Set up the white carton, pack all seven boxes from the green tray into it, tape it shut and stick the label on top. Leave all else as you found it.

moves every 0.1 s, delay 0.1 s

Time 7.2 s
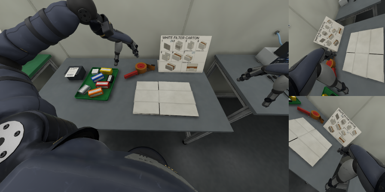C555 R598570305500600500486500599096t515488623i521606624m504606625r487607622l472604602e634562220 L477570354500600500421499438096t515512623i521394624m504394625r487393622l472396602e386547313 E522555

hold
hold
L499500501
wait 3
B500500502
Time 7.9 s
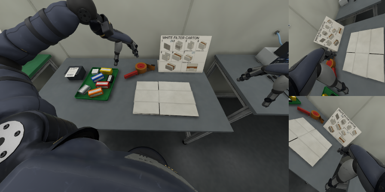C555 R598570305500600500486500599096t515488623i521606624m504606625r487607622l472604602e634562220 L477570354500600500421500438096t515512623i521394624m504394625r487393622l472396602e386547313 E522555

B500500507
B500500516
B500500524
L498500500 B500500532
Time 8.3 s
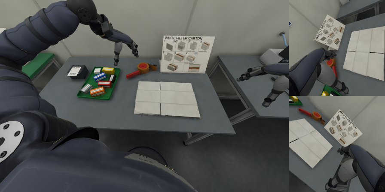C555 R598570305500600500486500599096t515488623i521606624m504606625r487607622l472604602e634562220 L477570354499600500421499438096t515512623i521394624m504394625r487393622l472396602e386547313 E522555

B500500539
R499500500 B500500546
R499500501500499500500 B500500552
B500500559
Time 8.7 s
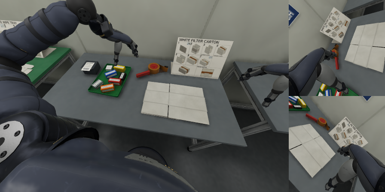C555 R598570305500600500486500599096t515488623i521606624m504606625r487607622l472604602e634562220 L477570354500600500421499438096t515512623i521394624m504394625r487393622l472396602e386547313 E522555

L499501500 B500500564
B500500568
L499500499 B500500572
B500500576
